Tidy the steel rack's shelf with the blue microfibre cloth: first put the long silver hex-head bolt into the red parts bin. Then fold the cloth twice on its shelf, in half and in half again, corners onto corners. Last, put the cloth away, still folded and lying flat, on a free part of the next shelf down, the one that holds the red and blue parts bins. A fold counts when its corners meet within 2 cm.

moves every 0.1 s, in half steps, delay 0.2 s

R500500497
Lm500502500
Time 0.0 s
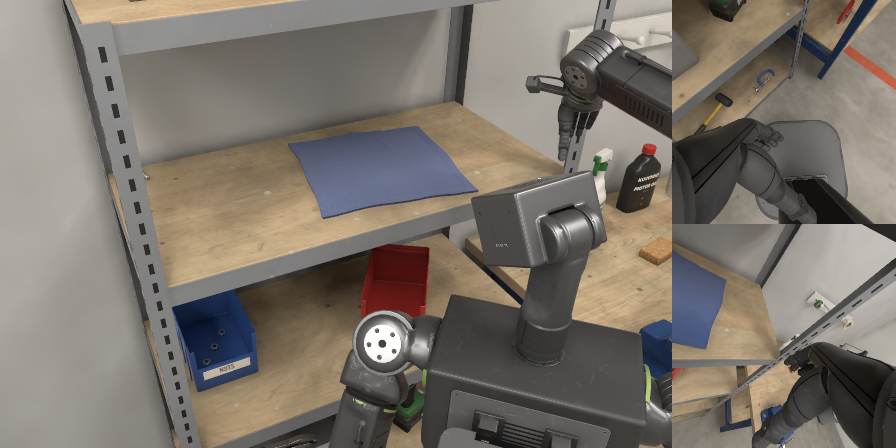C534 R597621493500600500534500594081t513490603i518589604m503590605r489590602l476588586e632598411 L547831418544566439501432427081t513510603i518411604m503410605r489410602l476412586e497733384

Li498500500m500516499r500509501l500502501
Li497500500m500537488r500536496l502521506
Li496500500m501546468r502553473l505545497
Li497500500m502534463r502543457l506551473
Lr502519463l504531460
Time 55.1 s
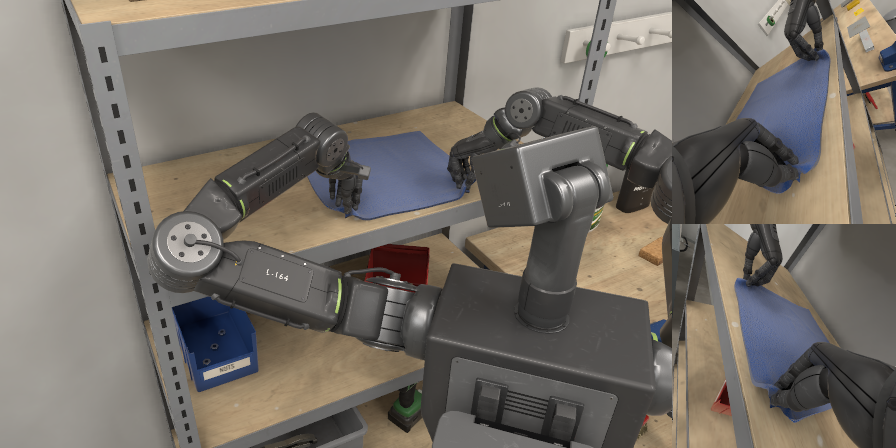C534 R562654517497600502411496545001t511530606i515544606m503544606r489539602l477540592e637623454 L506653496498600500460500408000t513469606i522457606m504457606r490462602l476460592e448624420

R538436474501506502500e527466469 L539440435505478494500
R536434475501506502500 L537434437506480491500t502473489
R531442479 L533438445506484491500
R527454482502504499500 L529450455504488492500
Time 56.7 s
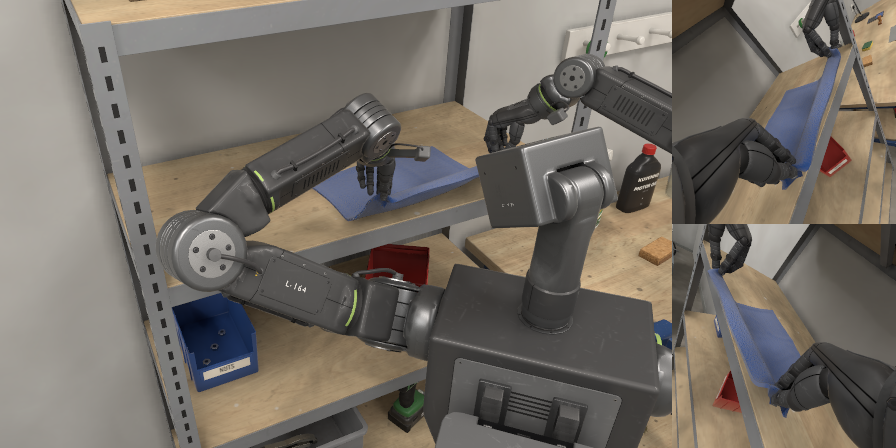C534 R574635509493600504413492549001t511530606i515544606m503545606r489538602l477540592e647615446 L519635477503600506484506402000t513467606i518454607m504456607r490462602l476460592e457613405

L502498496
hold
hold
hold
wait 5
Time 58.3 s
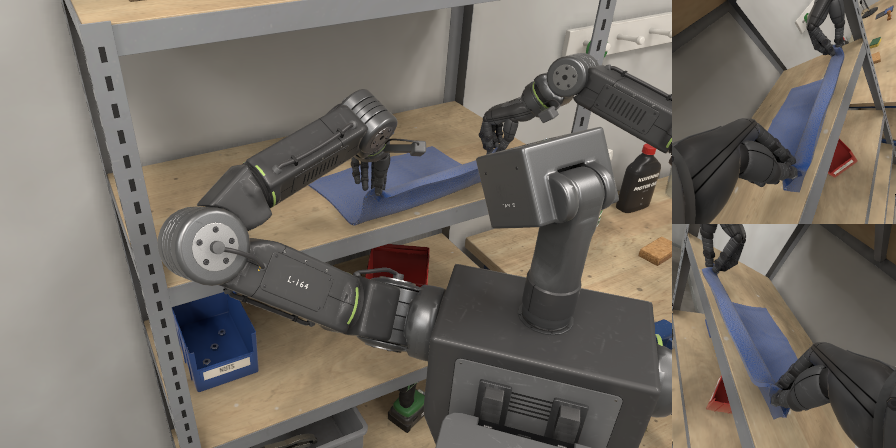C534 R571635516491599506418489557001t510530606i515544606m503545606r489538602l477540592e639615449 L515634484502600507490507401000t513467606i518454607m504456607r490462602l476460592e457611410

R445524600517536515500 L440524603501468502500
R450532593521534517500 L444532598501466502500
R457542586523532517500e441552532 L449542592498466501500i498517493e508490570
R461550577522528516500e447556530 L454550585498466501500e503498573
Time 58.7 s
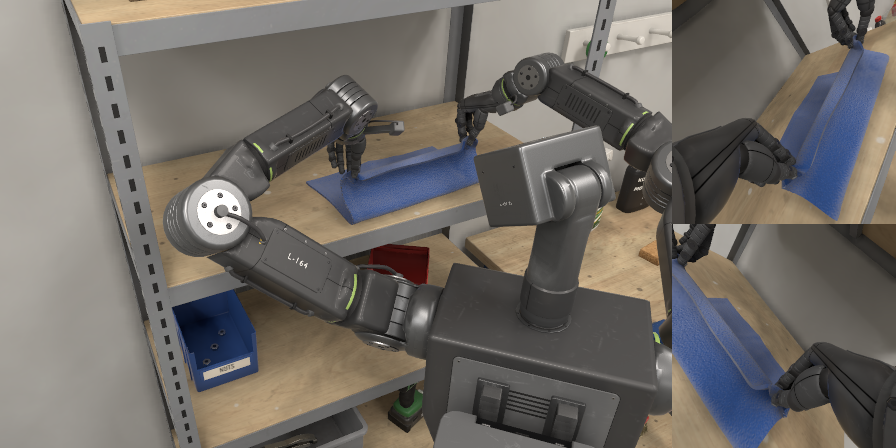C534 R560638535486598514433480572001t510531606i515544606m503545606r489538602l477540592e624619455 L504637504501600506507506400000t512467606i518455606m504456607r490462602l476460592e459606420

R466558564521524514500e465558527 L462558569500470500500
R472558549520518513500e479550521 L468560554501476502500
R481550532516512511500e491540514 L478552534501482502500
R489536516510508507500e493530510 L487538520501488502500
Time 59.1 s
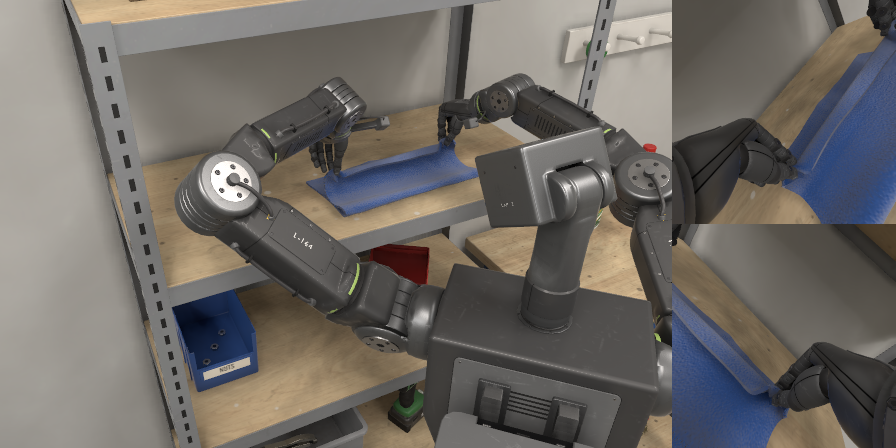C534 R554645548481595526446468578001t510531606i515544606m503545607r489538602l477540592e618626459 L497645517500600505523504403000t513467606i519456606m505456607r490462602l476460592e460606429

R498520504506504505500 L495522506
R502508499504502502500
hold
hold
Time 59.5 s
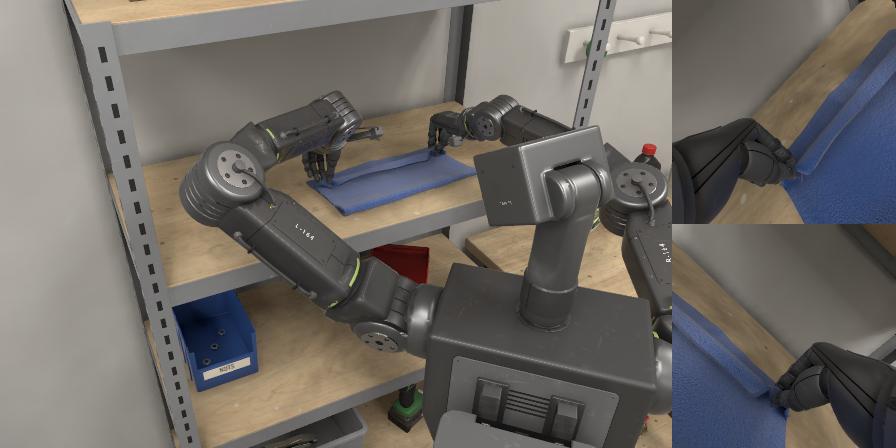C534 R551653553478592534452460578001t509531606i515544606m503546607r489538602l477540592e617631461 L494652522499600505531505405000t513468606i519456606m505456607r490462602l476460592e461606433

Rt505526489r500501500l499500500 Lm499510495r500499500
Rt504515494i502495498m501499498r499508502l497507502 Lt501485494i498506497m499501497r499492502l498493502
Rt503493499i502514501m500511499r498521503l497522503 Lt500508499i499487501m499483500r498477502l497478502
Rt503478499i502524500m500521499r499529501l500529500 Lt500524499i499476500m500474500r499470501l500471500
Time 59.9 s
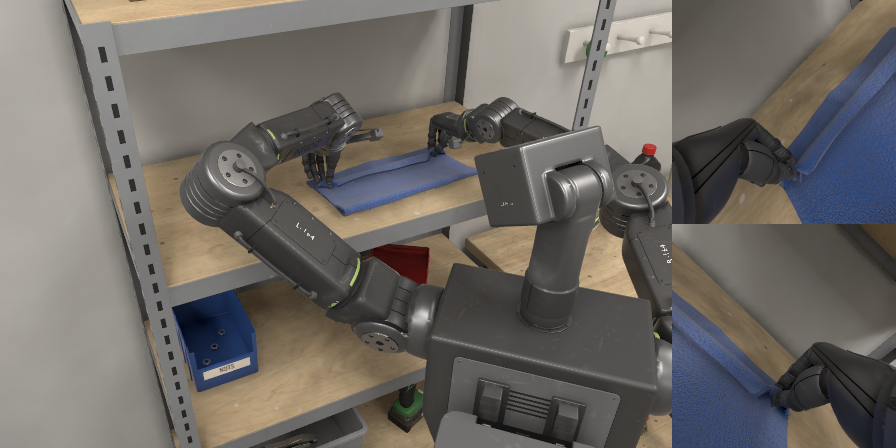C534 R551653553478591534453459578001t509531606i515544606m503546607r489538602l477540592e617632461 L494653522499600505532505405000t512468606i519456606m504456607r490462602l476460592e461606433

Rt502475499i501527498m500524499r500525499l502523499 Lt501528499i499478499m500479499r501475499l502477499
Rm500516499r502514498 Lt500520499i499482498m500487498r502487498l502487498
Rt500492499i500508499r502506498l502507498 Lt500508499i499492499r501494498l502494498
Rt500497500l501503499
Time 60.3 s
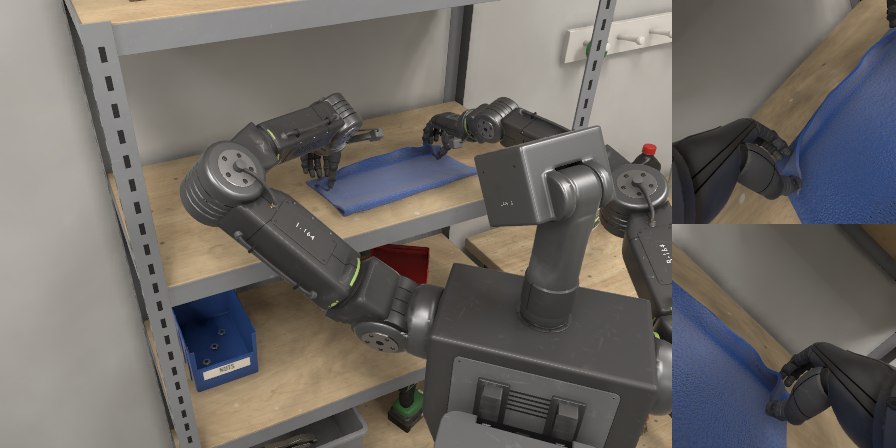C534 R551653553478591534453459578045t513511605i518568606m503568606r488569603l475570593e617632461 L494653522499600505532505405044t513489605i518433606m503431606r489431603l475430593e460606433

Rt500498500l500504499
Rr500501500l500503499 Ll500499500
Rl500503499
Rl500501500
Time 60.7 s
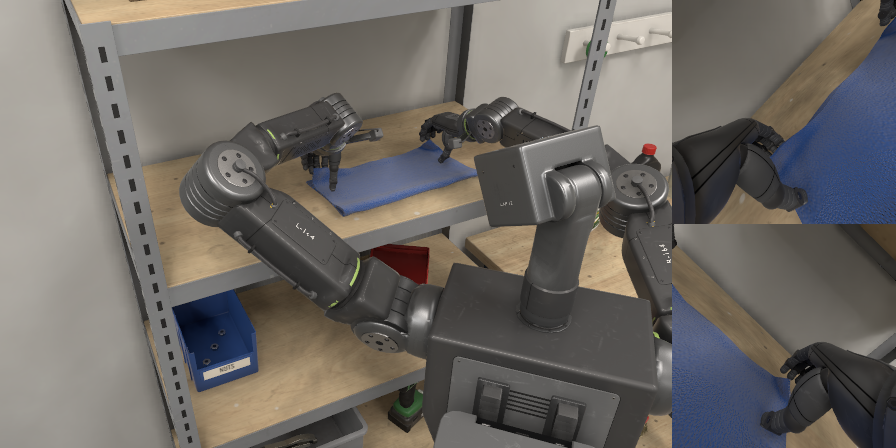C534 R551653553478591534453459578053t512507604i518573605m503572605r490572602l477574592e617632461 L494653522499600505532505405053t512494604i517428605m503428605r489427602l477426591e461606433

Rl500499500
hold
Rl500501500
Rl499503499
